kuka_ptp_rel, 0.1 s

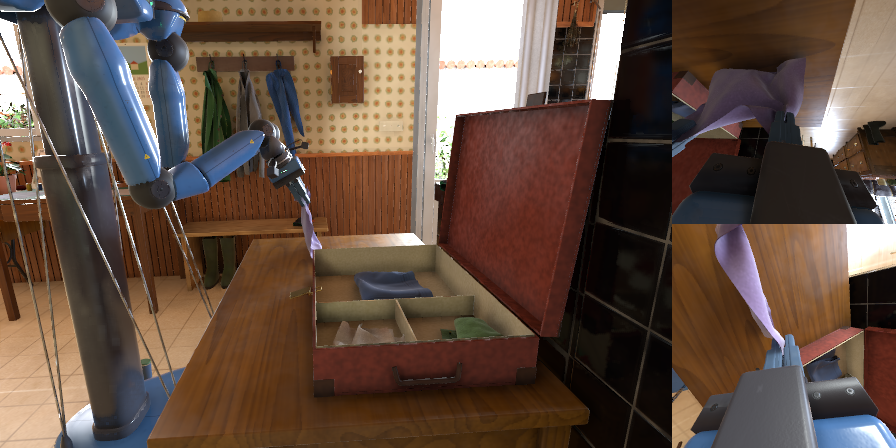R joints -41 7 110 -12 -91 -50, 470 62 191, 47 13 -87, 88 -7 47, 6. L joints 7 -9 127 10 -91 157, 461 224 187, 47 -12 -88, 30 95 3, 2. Torso joints 705. Base. Camera 505 -1019 388, 5 97 -24, 100 -6 -2

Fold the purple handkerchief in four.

R: PTP_REL {A1 -0.66, A2 -0.83, A3 -0.03, A4 0.19, A5 0.03, A6 0.95}
R: GRIP(0.4)
L: PTP_REL {A1 0.15, A2 -1.27, A3 0.05, A4 -0.20, A5 0.47, A6 -0.34}
L: GRIP(6.0)
